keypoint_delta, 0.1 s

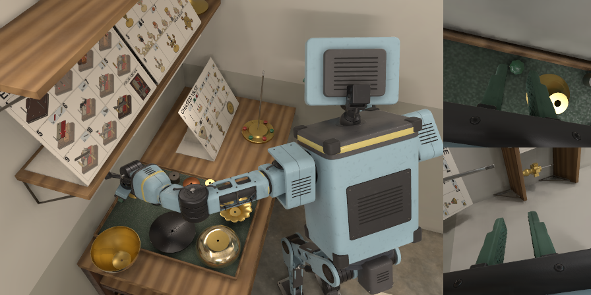R 355 933 1246, -87 -34 37, 31 -94 -13, 29. L -418 1226 853, -39 91 12, 31 0 95, 26. Base. Camera 1274, -1 74 67, 100 1 0

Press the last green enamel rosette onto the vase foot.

R500500500 L498505501500500499500500499 B500500500
